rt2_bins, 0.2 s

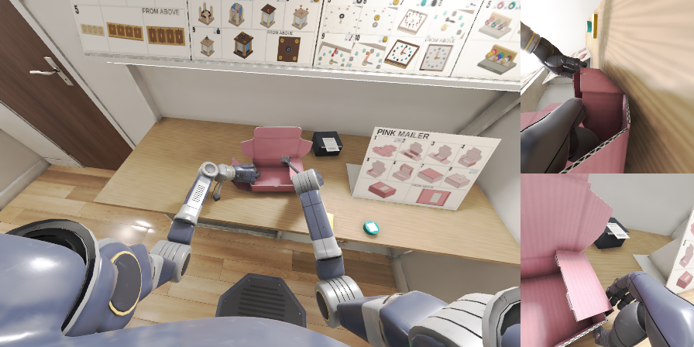R 536 -113 837, 15 17 -97, 76 -65 1, 41, tips 15 19 124, 21 75 126, 4 75 126, -13 76 122, -27 77 110. L 585 111 802, 72 -17 -67, 16 98 -7, 0, tips 15 -43 122, 23 -55 126, 5 -53 124, -11 -43 56, -22 -42 51. Base. Camera 104 10 1472, 59 8 -81, 14 -99 0

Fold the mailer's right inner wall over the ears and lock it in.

0 128 128 128 128 128 128 151 128 128 128 128 128 128 128 128 128 128 128 128 128 128 128 128 128 127 130 119 129 255 128 128 128 128 128 128 128 128 128 128 128 128 128 128 128 128 128 128
